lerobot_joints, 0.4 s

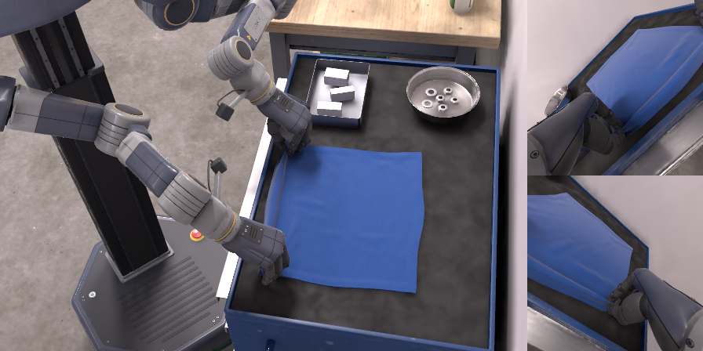R joints -60 60 59 72 -24 -77 -43, 549 118 977, 2 2 -100, 69 73 3, 0, tips 15 36 125, 21 52 126, 6 52 126, -12 47 122, -27 49 109. L joints 92 62 -105 138 22 -93 76, 346 306 976, 2 1 -100, -83 -56 -2, 1, tips 16 -31 124, 21 -46 124, 8 -47 124, -12 -47 122, -28 -49 109. Torso joints 628. Camera 1173 -175 2099, -56 28 -78, 54 84 -9
{"right_j1.pos": -60.5, "right_j2.pos": 59.9, "right_j3.pos": 58.9, "right_j4.pos": 71.6, "right_j5.pos": -23.8, "right_j6.pos": -76.7, "right_j7.pos": -43.1, "right_grip.pos": 0, "right_thumb_x.pos": 15.2, "right_thumb_y.pos": 36.2, "right_thumb_z.pos": 124.9, "right_index_x.pos": 21.4, "right_index_y.pos": 51.8, "right_index_z.pos": 126.1, "right_middle_x.pos": 6.1, "right_middle_y.pos": 51.6, "right_middle_z.pos": 125.8, "right_ring_x.pos": -12.5, "right_ring_y.pos": 46.8, "right_ring_z.pos": 122.0, "right_little_x.pos": -27.2, "right_little_y.pos": 49.0, "right_little_z.pos": 109.3, "left_j1.pos": 91.9, "left_j2.pos": 62.1, "left_j3.pos": -105.2, "left_j4.pos": 138.1, "left_j5.pos": 22.5, "left_j6.pos": -93.3, "left_j7.pos": 76.4, "left_grip.pos": 1, "left_thumb_x.pos": 15.6, "left_thumb_y.pos": -30.8, "left_thumb_z.pos": 123.7, "left_index_x.pos": 21.4, "left_index_y.pos": -46.0, "left_index_z.pos": 124.2, "left_middle_x.pos": 7.6, "left_middle_y.pos": -46.7, "left_middle_z.pos": 124.3, "left_ring_x.pos": -12.4, "left_ring_y.pos": -47.0, "left_ring_z.pos": 122.0, "left_little_x.pos": -27.5, "left_little_y.pos": -48.7, "left_little_z.pos": 109.2, "t1.pos": 628.4}

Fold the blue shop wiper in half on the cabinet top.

{"right_j1.pos": -60.3, "right_j2.pos": 59.9, "right_j3.pos": 58.9, "right_j4.pos": 71.4, "right_j5.pos": -23.9, "right_j6.pos": -76.7, "right_j7.pos": -43.0, "right_grip.pos": 0, "right_thumb_x.pos": 19.8, "right_thumb_y.pos": 75.6, "right_thumb_z.pos": 104.2, "right_index_x.pos": 18.6, "right_index_y.pos": 28.9, "right_index_z.pos": 114.7, "right_middle_x.pos": 5.0, "right_middle_y.pos": 40.4, "right_middle_z.pos": 119.4, "right_ring_x.pos": -12.5, "right_ring_y.pos": 47.6, "right_ring_z.pos": 122.0, "right_little_x.pos": -27.1, "right_little_y.pos": 49.7, "right_little_z.pos": 109.3, "left_j1.pos": 91.8, "left_j2.pos": 62.1, "left_j3.pos": -105.2, "left_j4.pos": 138.0, "left_j5.pos": 22.2, "left_j6.pos": -93.2, "left_j7.pos": 76.4, "left_grip.pos": 0, "left_thumb_x.pos": 19.4, "left_thumb_y.pos": -68.5, "left_thumb_z.pos": 106.7, "left_index_x.pos": 18.5, "left_index_y.pos": -27.3, "left_index_z.pos": 114.2, "left_middle_x.pos": 5.1, "left_middle_y.pos": -37.4, "left_middle_z.pos": 119.5, "left_ring_x.pos": -12.4, "left_ring_y.pos": -47.3, "left_ring_z.pos": 121.9, "left_little_x.pos": -27.7, "left_little_y.pos": -48.9, "left_little_z.pos": 109.1, "t1.pos": 628.1}
